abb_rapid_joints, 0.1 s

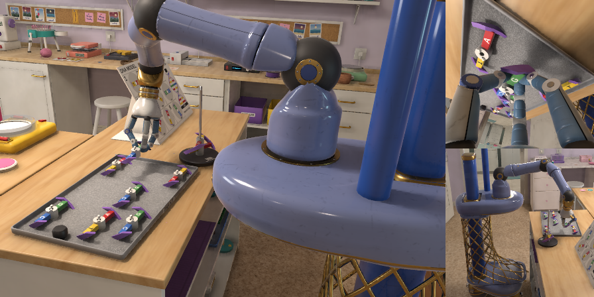R joints 4 74 -55 80 71 76 109, 512 -245 834, 2 30 -95, -100 6 0, 6, tips 0 -21 145, 5 3 145, -5 3 146. Torso joints 589. Base. Camera 84 736 1270, 17 -91 -38, -98 -20 4
MoveAbsJ [4.5,73.9,-54.5,79.6,71.1,76.3,109.1], vmax, fine, tool0;
g_MoveTo 5.9;
Set_thumb [0.0,-21.5,145.5];
Set_index [5.0,2.7,145.4];
Set_middle [-5.1,2.6,145.6];
Set_torso [589.2];
Set_base [0.0,0.0,0.0];

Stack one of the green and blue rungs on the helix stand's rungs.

MoveAbsJ [5.4,71.3,-57.6,79.5,68.3,80.9,104.9], vmax, fine, tool0;
g_MoveTo 16.9;
Set_thumb [0.0,-0.5,134.2];
Set_index [-21.6,-12.5,122.2];
Set_middle [21.7,-12.5,122.3];
